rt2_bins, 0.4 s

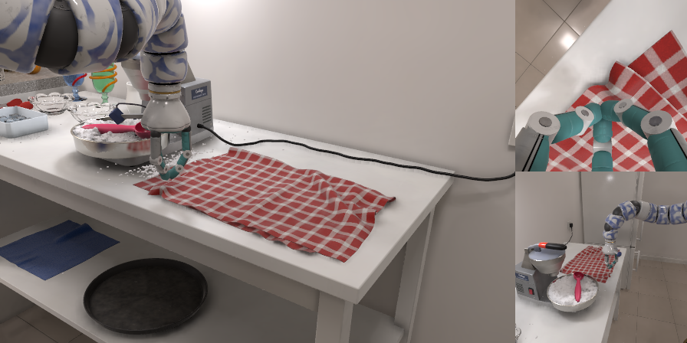R 504 -262 56, -1 0 -100, 97 25 -1, 0, tips 0 -7 146, 8 3 146, -5 5 146. Camera -137 -893 406, 78 51 -36, 56 -83 3

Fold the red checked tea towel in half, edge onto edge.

0 125 132 124 128 130 114 170 128 112 129 144 137 130 111 138 130
